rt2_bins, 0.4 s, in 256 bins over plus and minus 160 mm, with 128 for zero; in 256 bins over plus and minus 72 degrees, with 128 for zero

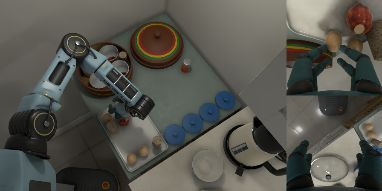R 348 17 1098, 0 0 -100, 0 100 0, 112, tips 19 -66 131, 19 66 131, -19 66 131, -19 -66 131. L 234 438 913, -56 26 -79, -42 -91 0, 24, tips 19 18 131, 19 -22 131, -19 -15 130, -19 15 130. Base. Camera 382 92 1898, -3 38 -93, 100 8 0

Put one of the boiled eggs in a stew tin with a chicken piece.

0 128 128 128 128 128 128 0 128 128 128 128 128 128 128 128 128 128 128 128 128 128 140 128 128 128 235 128 126 127 128 132 127 128 131 126 128 125 126 128 128 128
